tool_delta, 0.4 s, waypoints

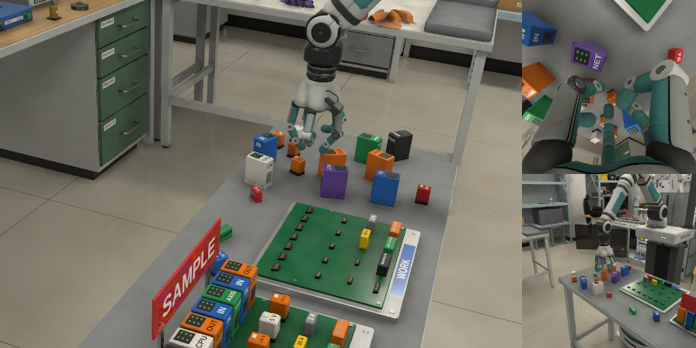R 163 601 1331, 2 100 -2, -79 3 61, 32, tips 0 -23 147, 26 -8 109, 14 20 147, -15 19 147, -25 -8 108. Base. Camera 685, 4 46 89, 100 -8 0

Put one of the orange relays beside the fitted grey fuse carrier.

R475558534496500515501t500500499i500500500m500500500r500500500l500500501 B500500500
